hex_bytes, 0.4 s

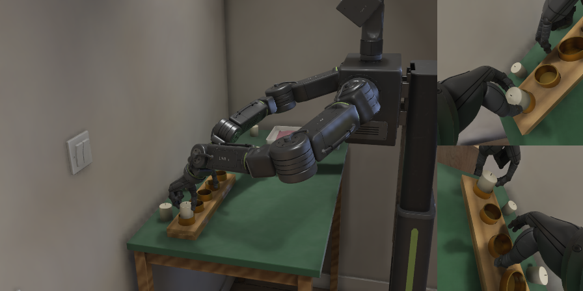R -81 680 1444, 0 100 2, -93 1 -36, 68, tips 12 -1 105, 20 79 106, 5 79 105, -8 34 56, -18 33 50. L -132 664 1296, 2 100 0, 88 -1 -48, 33, tips 12 -12 105, 20 -58 105, 6 -57 105, -8 -36 47, -18 -35 43. Base. Camera 749, -2 35 94, 100 5 0

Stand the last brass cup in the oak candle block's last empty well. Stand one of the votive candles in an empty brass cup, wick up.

7F27F97938008008002A18008008008008008008008008008008008008008008007F780086A800800800C59800800800800800800800800800800800800800800800800800800
